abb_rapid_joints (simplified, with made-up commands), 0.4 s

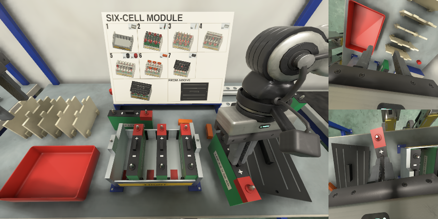R joints 111 49 -102 138 -62 86 76, 227 -158 151, -28 -4 -96, -15 99 0, 8. L joints 136 81 -116 123 -73 103 -40, 320 342 217, 0 0 -100, 99 15 0, 50. Torso joints 411. Base. Head 0 49. Camera 118 0 432, 66 0 -75, 0 -100 0
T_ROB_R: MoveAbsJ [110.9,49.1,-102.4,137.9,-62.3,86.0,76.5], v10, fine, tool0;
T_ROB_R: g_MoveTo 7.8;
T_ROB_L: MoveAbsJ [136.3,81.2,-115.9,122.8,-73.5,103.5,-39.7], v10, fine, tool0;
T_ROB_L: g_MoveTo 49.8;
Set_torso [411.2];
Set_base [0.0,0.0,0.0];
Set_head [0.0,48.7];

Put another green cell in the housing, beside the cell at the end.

T_ROB_R: MoveAbsJ [116.7,47.2,-95.9,133.4,-51.5,91.2,77.6], v150, fine, tool0;
T_ROB_R: g_MoveTo 0.0;
T_ROB_L: MoveAbsJ [136.3,81.4,-115.9,122.8,-73.5,103.4,-39.8], v10, fine, tool0;
